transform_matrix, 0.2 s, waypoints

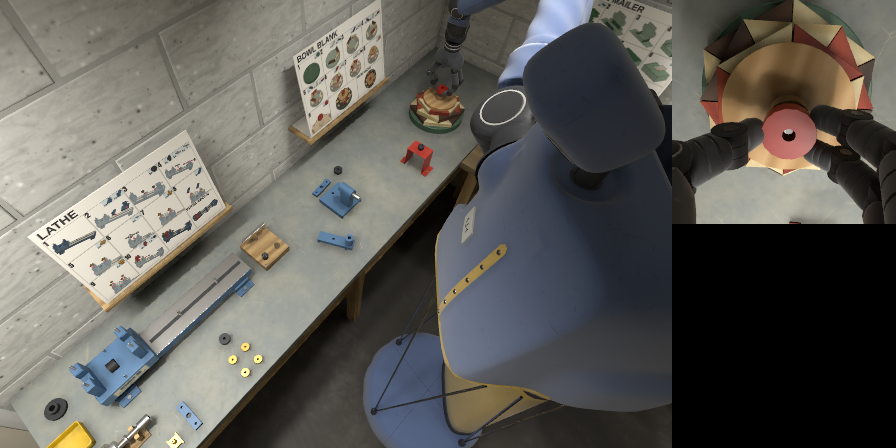R 55 -1007 996, 0 0 -100, -84 54 0, 31, tips 0 -26 175, 15 30 178, -15 26 177. Base. Camera 370 380 2106, 4 -53 -84, -100 -8 0
matrix: -0.538 -0.843 0.003 0.055 -0.843 0.538 0.003 -1.007 -0.004 -0.001 -1.000 0.996; gripper: 0.031; thumb: 0.000 -0.026 0.175; index: 0.015 0.030 0.178; middle: -0.015 0.026 0.177
base: 0.000 0.000 0.000

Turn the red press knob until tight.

matrix: -0.839 -0.544 0.004 0.054 -0.544 0.839 0.002 -1.009 -0.005 -0.001 -1.000 0.996; gripper: 0.016; thumb: 0.000 -0.008 0.169; index: 0.015 0.012 0.173; middle: -0.015 0.014 0.173
